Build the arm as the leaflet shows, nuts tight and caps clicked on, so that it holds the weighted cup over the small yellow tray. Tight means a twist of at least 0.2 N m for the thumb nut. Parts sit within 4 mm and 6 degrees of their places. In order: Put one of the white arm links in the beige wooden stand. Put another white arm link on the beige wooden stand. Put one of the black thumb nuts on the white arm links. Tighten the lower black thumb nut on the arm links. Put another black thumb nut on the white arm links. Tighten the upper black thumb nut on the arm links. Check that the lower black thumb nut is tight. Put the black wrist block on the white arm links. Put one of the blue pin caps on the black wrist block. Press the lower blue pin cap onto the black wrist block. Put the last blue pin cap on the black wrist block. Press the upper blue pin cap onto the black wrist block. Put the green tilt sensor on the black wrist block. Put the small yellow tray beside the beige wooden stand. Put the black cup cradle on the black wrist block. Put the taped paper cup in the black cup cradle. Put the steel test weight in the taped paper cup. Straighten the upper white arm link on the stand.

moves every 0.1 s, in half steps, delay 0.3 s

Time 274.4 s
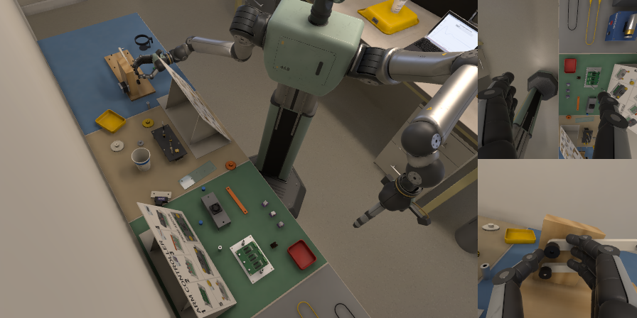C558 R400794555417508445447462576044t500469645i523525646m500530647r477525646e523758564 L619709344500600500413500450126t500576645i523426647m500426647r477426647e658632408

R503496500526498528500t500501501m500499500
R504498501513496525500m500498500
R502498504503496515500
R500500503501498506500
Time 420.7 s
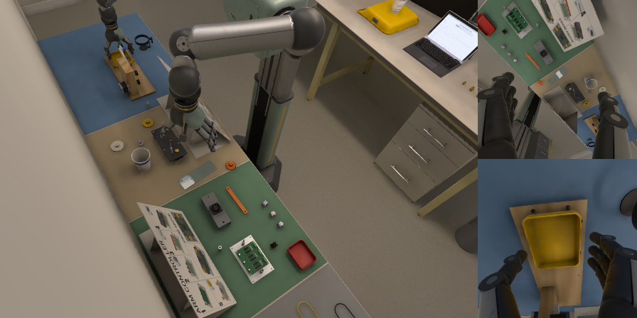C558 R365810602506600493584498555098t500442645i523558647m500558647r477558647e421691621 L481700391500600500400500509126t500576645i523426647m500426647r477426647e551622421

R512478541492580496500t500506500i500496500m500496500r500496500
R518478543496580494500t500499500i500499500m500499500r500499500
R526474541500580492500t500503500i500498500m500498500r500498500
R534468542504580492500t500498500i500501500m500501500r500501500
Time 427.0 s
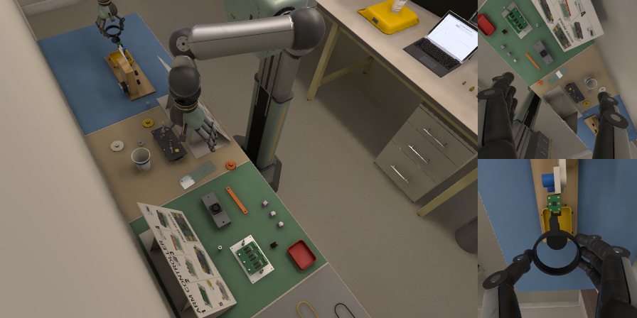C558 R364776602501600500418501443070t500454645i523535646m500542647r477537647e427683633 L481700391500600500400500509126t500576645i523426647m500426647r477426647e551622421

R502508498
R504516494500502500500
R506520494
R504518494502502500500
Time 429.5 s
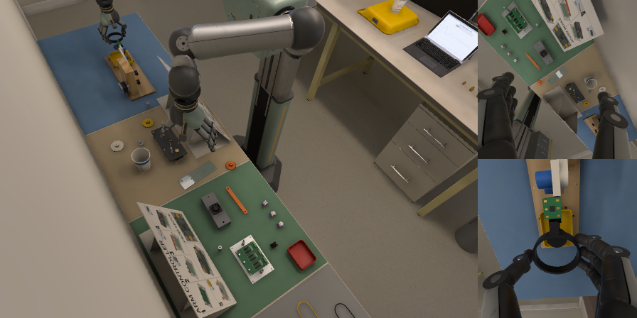C558 R364784601501600499417500444070t500454645i523535647m500542646r477537647e426686632 L481700392500600500400500509126t500576645i523426647m500426647r477426647e551622421

hold
R504496496
hold
R506496498
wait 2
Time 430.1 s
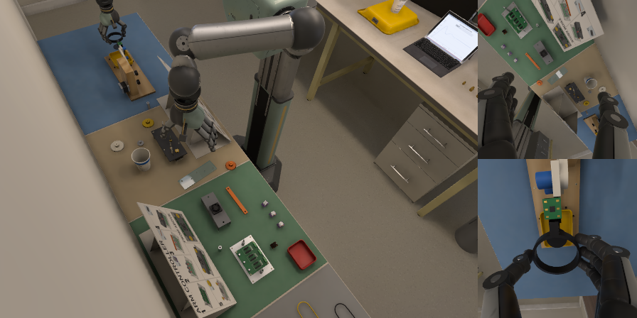C558 R364783601500600499417500444070t500454645i523535647m500542646r477537647e426685632 L481700392500600500400500509126t500576645i523426647m500426647r477426647e551622421

hold
R502498498
hold
hold
R502498500
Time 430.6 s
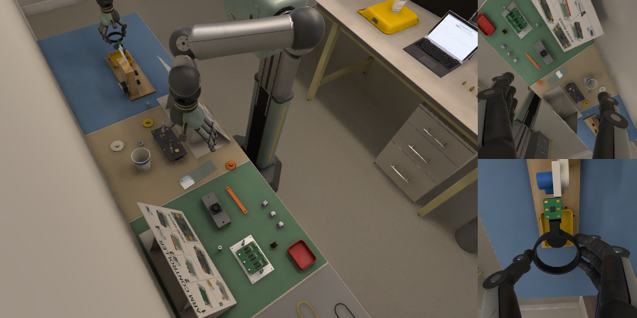C558 R365783601500600499417500444070t500454645i523535647m500542646r477537647e426685632 L481700392500600500400500509126t500576645i523426647m500426647r477426647e551622421

hold
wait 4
R502496502
hold
R504498502
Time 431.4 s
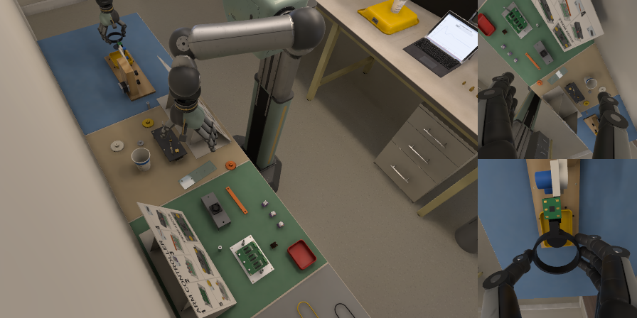C558 R364784601501600499418500443070t500454645i523535647m500542646r477537647e426686631 L481700391500600500400500508126t500576645i523426647m500426647r477426647e551622421

R504500500
hold
hold
hold
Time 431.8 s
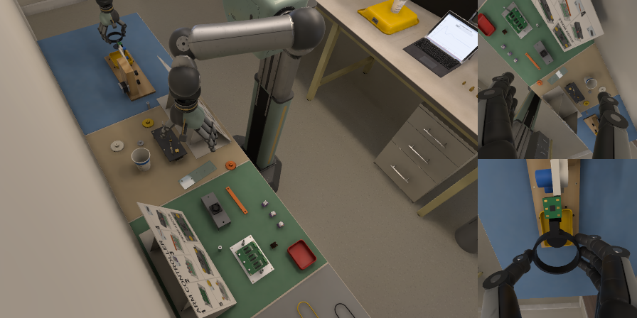C558 R364784601501600499417500444070t500454645i523535647m500542646r477537647e426686632 L481700391500600500400500509126t500576645i523426647m500426647r477426647e551622421

R504496498506500504500
R504492496510500506500
R506488494512500509500
R506490494512500509500
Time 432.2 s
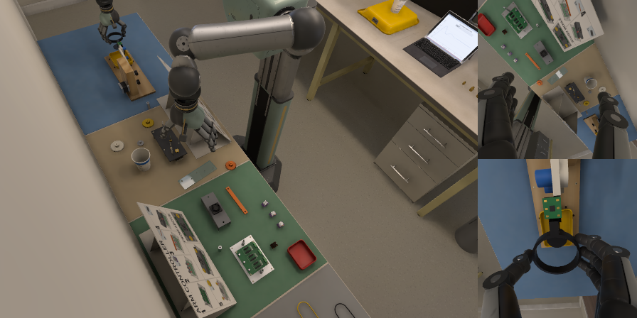C558 R364784601500600500417500444070t500454645i523535647m500542646r477537647e426686632 L481700391500600500400500509126t500576645i523426647m500426647r477426647e551622421

hold
R504496498
hold
hold
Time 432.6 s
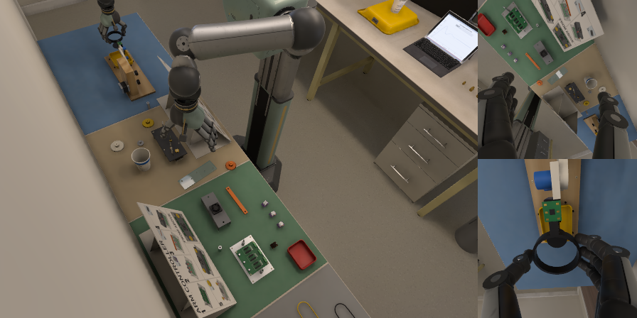C558 R364782600494600508417500444070t500454645i523535647m500542646r477537647e426685632 L481700391500600500400500509126t500576645i523426647m500426647r477426647e551622421

hold
hold
R502498498
hold
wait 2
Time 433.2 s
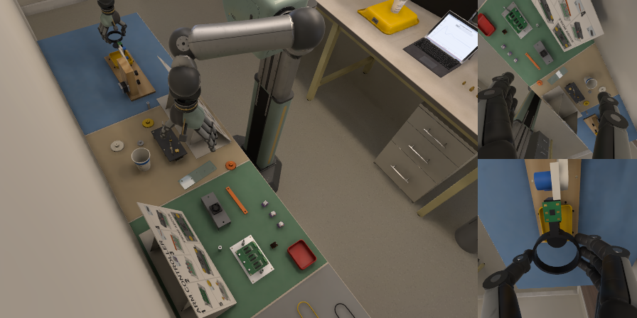C558 R364782600494600508417500444070t500454645i523535647m500542646r477537647e426685632 L481700391500600500400500509126t500576645i523426647m500426647r477426647e551622421

R504500500
hold
R504502500
hold
hold
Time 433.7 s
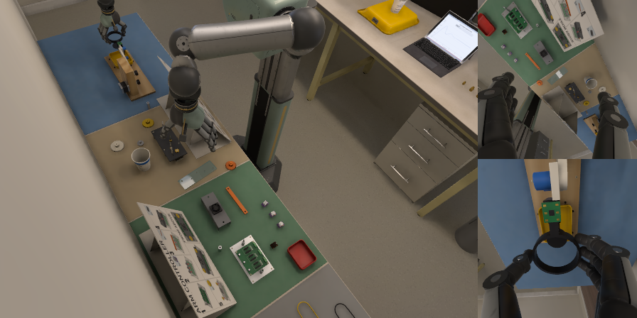C558 R364783600495600508418500443070t500454645i523535647m500542646r477537647e426685632 L481700391500600500400500509126t500576645i523426647m500426647r477426647e551622421

hold
R502498500
R502502500
R502506500
R502508500
R504508500
